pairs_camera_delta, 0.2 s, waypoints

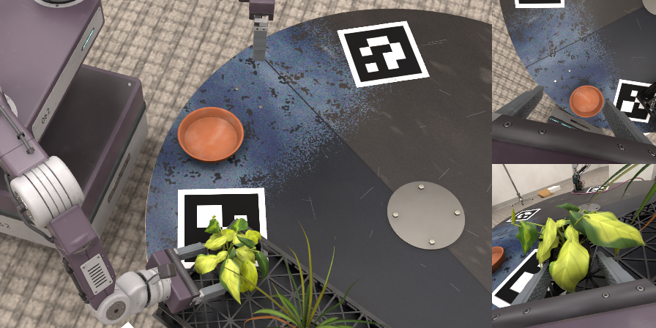R -47 199 1548, 76 -16 62, 52 73 -44, 80. L 28 -269 1604, -3 53 84, -4 84 -54, 110. Camera 1718, 2 -53 -85

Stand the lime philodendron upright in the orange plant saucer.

R: position x=-1 y=+0 z=+0 rotation rx=-0.7 ry=-0.3 rz=-0.5 grip=-2 | L: position x=+0 y=+1 z=+0 rotation rx=+0.2 ry=+0.2 rz=+0.1
